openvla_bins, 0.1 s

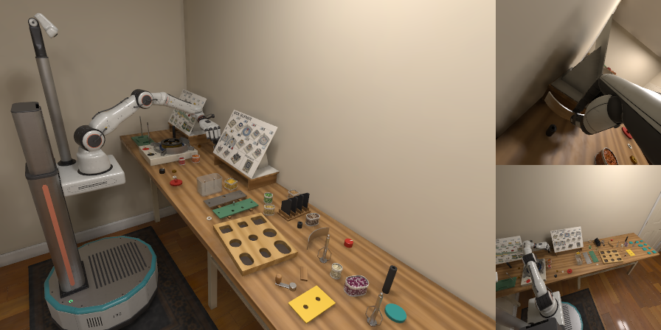R -203 -134 1855, 23 96 14, 58 -3 -81, 0, tips 22 57 176, 25 75 178, 9 63 89, -14 60 80, -31 59 72. Base. Camera 748, 5 -91 -41

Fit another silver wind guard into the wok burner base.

128 127 128 128 128 128 0 128 128 128 128 128 128 128 128 128 128 128 128 128 128 128 128 128 128
